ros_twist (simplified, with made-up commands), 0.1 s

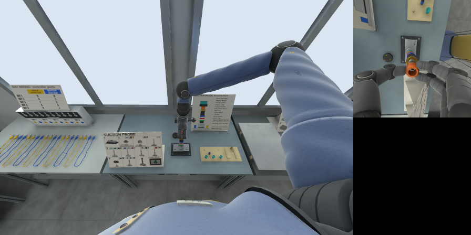R 601 -127 242, -5 2 -100, -98 18 5, 18, tips 0 -23 158, 15 18 160, -15 17 161. Base. Head -9 48. Camera 136 -19 955, 66 -10 -75, -16 -99 0

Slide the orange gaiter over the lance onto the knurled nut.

twist: {linear: {x: -0.010, y: -0.002, z: -0.085}, angular: {x: 0.00, y: 0.00, z: 0.00}}
gripper: {position: 0.003}
thumb: {thumb_x: 0.000, thumb_y: 0.000, thumb_z: 0.000}
index: {index_x: 0.000, index_y: 0.000, index_z: 0.000}
middle: {middle_x: 0.000, middle_y: 0.000, middle_z: 0.000}
cmd_vel: {linear: {x: 0.000, y: 0.000}, angular: {z: 0.00}}
head: {pan: 0.00, tilt: 0.00}
